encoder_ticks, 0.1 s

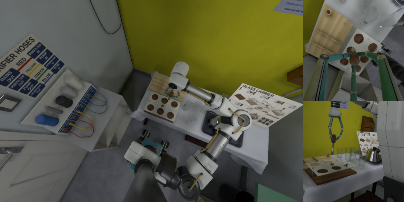R joints 108 18 -80 108 104 -99 -96, 517 58 232, 1 0 -100, -99 -14 -1, 25, tips 0 -17 198, 17 10 199, -17 10 199. Torso joints 255. Base. Camera 136 22 994, 31 18 -93, 48 -88 0
3279,2254,1134,3277,3228,918,957,25,0,-17,198,17,10,199,-17,10,199,255,0,0,2048

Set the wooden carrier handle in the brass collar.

3273,2238,1155,3335,3239,916,889,10,0,-2,194,-3,-1,192,4,-2,191,255,0,0,2048
